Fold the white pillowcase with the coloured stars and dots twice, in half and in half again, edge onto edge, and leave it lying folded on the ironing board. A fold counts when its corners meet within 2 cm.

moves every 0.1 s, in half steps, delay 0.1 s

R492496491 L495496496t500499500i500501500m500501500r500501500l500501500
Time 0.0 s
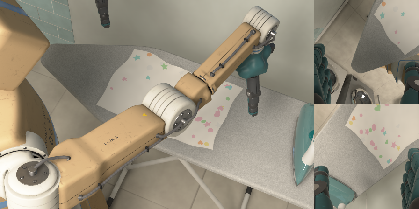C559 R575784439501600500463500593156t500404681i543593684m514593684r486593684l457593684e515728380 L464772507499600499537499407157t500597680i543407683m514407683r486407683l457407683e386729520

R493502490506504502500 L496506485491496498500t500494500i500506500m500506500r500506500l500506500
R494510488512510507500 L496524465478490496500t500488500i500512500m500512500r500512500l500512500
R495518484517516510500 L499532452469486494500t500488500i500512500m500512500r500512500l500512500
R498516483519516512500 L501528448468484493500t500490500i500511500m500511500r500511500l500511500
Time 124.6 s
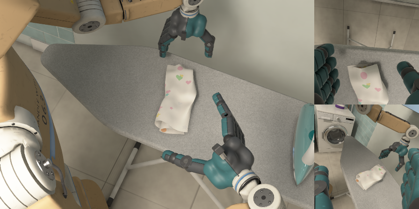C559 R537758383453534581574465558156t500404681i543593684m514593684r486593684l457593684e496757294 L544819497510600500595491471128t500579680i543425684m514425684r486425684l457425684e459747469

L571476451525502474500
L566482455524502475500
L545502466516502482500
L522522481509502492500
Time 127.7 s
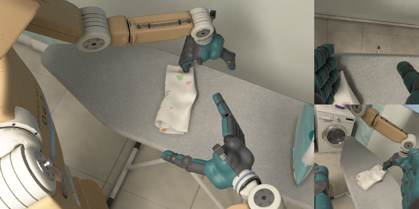C559 R538758383453534581574465557156t500404681i543593684m514593684r486593684l457593684e496757294 L562825487526595517592480467128t500579680i543425684m514425684r486425684l457425684e464748456

L500468493
L504474488
L510480480
L512490477
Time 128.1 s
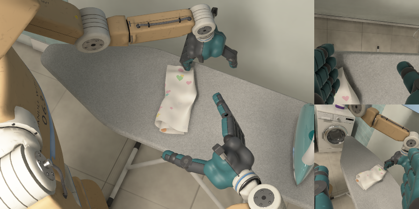C559 R538758383453534581574465558156t500404681i543593684m514593684r486593684l457593684e496757294 L563819485526595517592480467128t500579680i543425684m514425684r486425684l457425684e465748455

L508506483
L499516494
L494520501
L492520501
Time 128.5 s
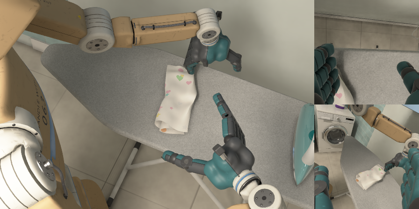C559 R538758382453534581574465557156t500404681i543593684m514593684r486593684l457593684e496757294 L565822482526595517593481467128t500579680i543425684m514425684r486425684l457425684e467746454

L494514501
L496510499
L496510499
L493508500
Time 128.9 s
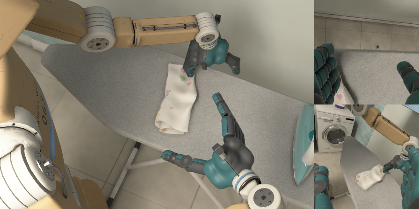C559 R538758383453534581574465557156t500404681i543593684m514593684r486593684l457593684e496757294 L565826482526595517592481467128t500579680i543425684m514425684r486425684l457425684e468745454

L493502500
L493498500
hold
hold
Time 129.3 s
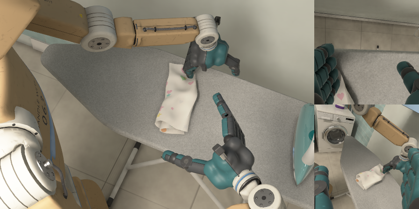C559 R538758382453534581574465557156t500404681i543593684m514593684r486593684l457593684e496757294 L565827482526595517592481467128t500579680i543425684m514425684r486425684l457425684e468744454

hold
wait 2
L496498499
L498498499l500499500
L504498498
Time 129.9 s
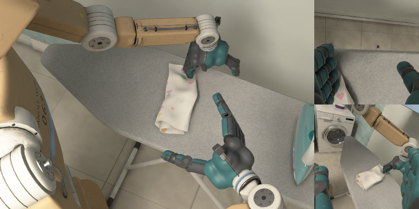C559 R538758383453534581574465557156t500404681i543593684m514593684r486593684l457593684e496757294 L566827482525595517593481467128t500579680i543425684m514425684r486425684l457425684e469743454

L505498496l500499499
L501496498
hold
hold
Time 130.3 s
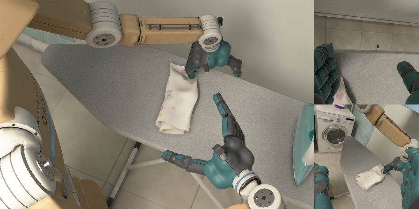C559 R538758382453534581574465557156t500404681i543593684m514593684r486593684l457593684e496757294 L567828482525595517593482467129t500579680i543424683m514424683r486424683l457424683e472740454

hold
L494484501
L496472499
L496466499l500501500
L493466500
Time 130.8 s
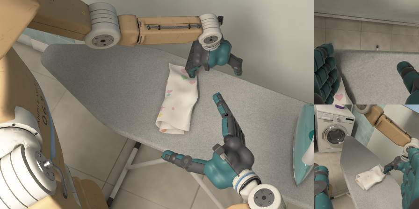C559 R538758383453534581574465558156t500404681i543593684m514593684r486593684l457593684e496757294 L567824482526595517592481467129t500579680i543424683m514424683r486424683l457424683e470743454

L492468501
L490468503
L475474514498500503500
L458480526494498505500
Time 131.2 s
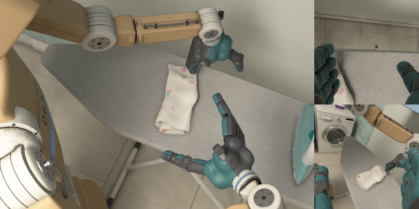C559 R538758382453534581574465558156t500404681i543593684m514593684r486593684l457593684e496757294 L566818482526595517592480467128t500579680i543425684m514425684r486425684l457425684e467746455

L447486535492498507500
L440494540493498510500
L438496543492500511500
L444494538491500508500
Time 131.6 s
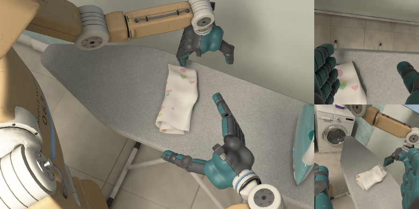C559 R537758383453534581574465558156t500404681i543593684m514593684r486593684l457593684e496757294 L555817490520597512594484469128t500579680i543425684m514425684r486425684l457425684e460750461

L463496523
L484496508498500503500
hold
hold
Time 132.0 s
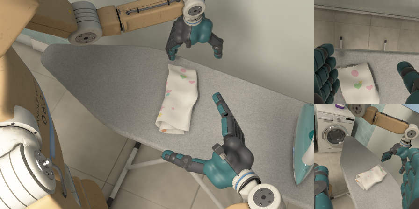C559 R537758383453534581574465558156t500404681i543593684m514593684r486593684l457593684e496757294 L549816494517598509594486470128t500579680i543425684m514425684r486425684l457425684e458751464

hold
hold
L516512492508500489500
L534526485517502480500
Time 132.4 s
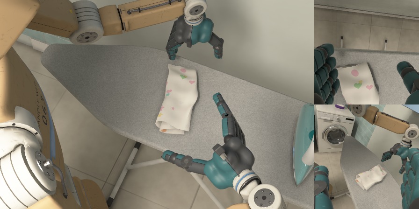C559 R538758383453534581574465558156t500404681i543593684m514593684r486593684l457593684e496757294 L549816494517598509594487470128t500579680i543425684m514425684r486425684l457425684e458751464

L525534486514502485500
L511528496
L500524500
L496518502
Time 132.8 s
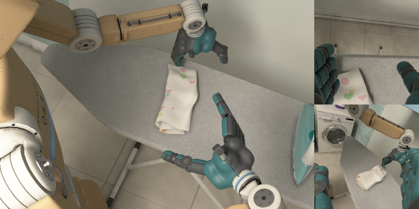C559 R538758382453534581574465557156t500404681i543593684m514593684r486593684l457593684e496757294 L555823492526595517593481468128t500579680i543425684m514425684r486425684l457425684e458753459

L494514501
L493510500
L486504499
L479498502
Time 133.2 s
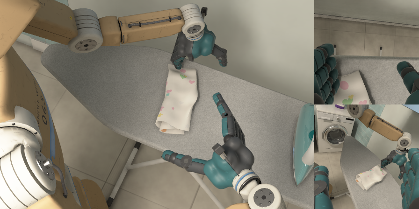C559 R538758383453534581574465558156t500404681i543593684m514593684r486593684l457593684e496757294 L555827492526595517593480468128t500579680i543425684m514425684r486425684l457425684e458753459

L474496501
L475496504
L475498504
L476498502
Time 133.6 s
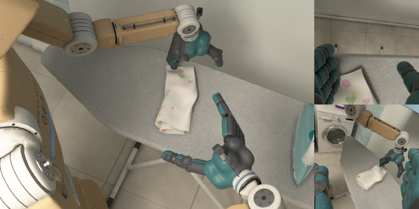C559 R538758382453534581574465558156t500404681i543593684m514593684r486593684l457593684e496757294 L550827492526595517593480468128t500579680i543425684m514425684r486425684l457425684e452757458

L476498502
L476496502
hold
hold
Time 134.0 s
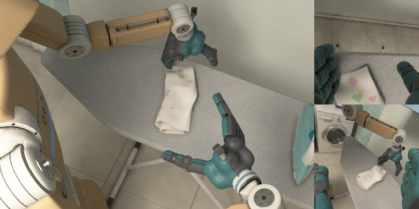C559 R538758383453534581574465558156t500404681i543593684m514593684r486593684l457593684e496757294 L546827492526595517593480468128t500579680i543425684m514425684r486425684l457425684e448760458

hold
L497498500
hold
hold
